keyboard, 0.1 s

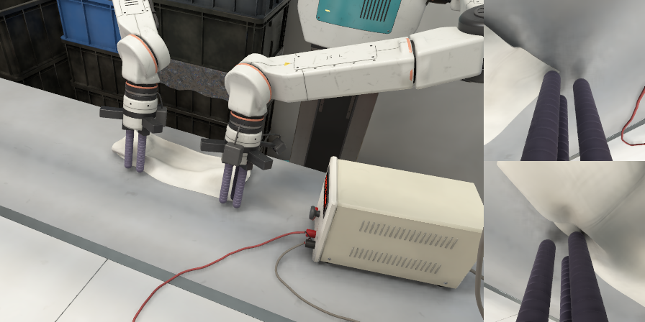R -192 551 670, -10 97 -24, 36 26 90, 18. L 22 551 576, -10 97 -24, 62 -13 -77, 18. Camera 569, 5 62 79, 100 -8 0

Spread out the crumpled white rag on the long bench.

R> d4 w11 z3 L> d4 w12 z3
